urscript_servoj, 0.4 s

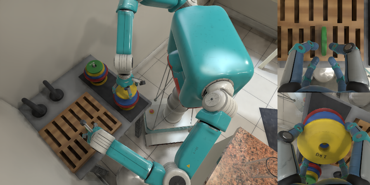R joints 123 14 -106 87 124 -59 64, 386 67 908, 1 0 -100, 95 30 1, 104, tips 0 -58 124, 60 0 124, 0 59 124, -57 0 124. L joints 46 55 -32 95 -105 74 -57, 556 277 861, 34 -37 -87, -11 -93 35, 34, tips 0 24 123, 24 0 123, 0 -24 123, -24 0 123. Torso joints 379. Base. Camera 382 499 1670, -7 -47 -88, -99 11 2
servoj([2.1478, 0.2516, -1.8512, 1.5165, 2.1722, -1.0322, 1.1189]) # right
rq_move(45) # right
set_thumb([0.000, -0.058, 0.124]) # right
set_index([0.060, 0.000, 0.124]) # right
set_middle([0.000, 0.059, 0.124]) # right
set_ring([-0.057, 0.000, 0.124]) # right
servoj([0.7956, 0.9668, -0.5572, 1.6645, -1.8385, 1.2899, -0.9897]) # left
rq_move(185) # left
set_thumb([0.000, 0.024, 0.123]) # left
set_index([0.024, 0.000, 0.123]) # left
set_middle([0.000, -0.024, 0.123]) # left
set_ring([-0.024, 0.000, 0.123]) # left
set_torso([0.379])
set_base([0.000, 0.000, 0.0000])

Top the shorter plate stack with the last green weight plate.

servoj([2.1185, 0.2303, -1.8621, 1.4990, 2.1545, -1.0252, 1.1111]) # right
rq_move(76) # right
set_thumb([-0.001, -0.028, 0.122]) # right
set_index([0.018, -0.004, 0.119]) # right
set_middle([-0.005, 0.018, 0.119]) # right
set_ring([-0.011, -0.004, 0.115]) # right
servoj([0.7951, 0.9458, -0.5722, 1.6427, -1.8557, 1.2739, -0.9969]) # left
set_ring([-0.023, 0.000, 0.123]) # left
set_base([0.000, 0.000, 0.0003])
